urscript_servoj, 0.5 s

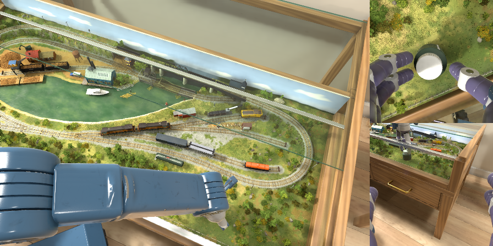R joints 102 39 55 63 -89 -55, 619 -341 168, 32 92 -22, 94 -30 14, 126, tips 0 -75 146, 12 74 147, -12 74 147. L joints 113 -16 69 5 -36 116, 644 104 49, 11 3 -99, 26 -97 0, 43, tips 0 30 145, 12 -30 147, -12 -29 147. Torso joints 355. Camera 539 4 796, 17 43 -89, 93 -38 -1
servoj([1.7866, 0.6774, 0.9626, 1.0945, -1.5477, -0.9686]) # right
rq_move(0) # right
set_thumb([0.000, -0.075, 0.146]) # right
set_index([0.012, 0.074, 0.147]) # right
set_middle([-0.012, 0.074, 0.147]) # right
servoj([1.9746, -0.2769, 1.2082, 0.0826, -0.6318, 2.0305]) # left
rq_move(168) # left
set_thumb([0.000, 0.030, 0.145]) # left
set_index([0.012, -0.030, 0.147]) # left
set_middle([-0.012, -0.029, 0.147]) # left
set_torso([0.355])

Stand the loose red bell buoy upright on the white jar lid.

servoj([1.7887, 0.6784, 0.9653, 1.0932, -1.5468, -0.9699]) # right
servoj([2.0256, -0.2769, 1.2463, 0.1033, -0.6435, 2.0023]) # left
rq_move(167) # left
set_thumb([0.000, 0.031, 0.145]) # left
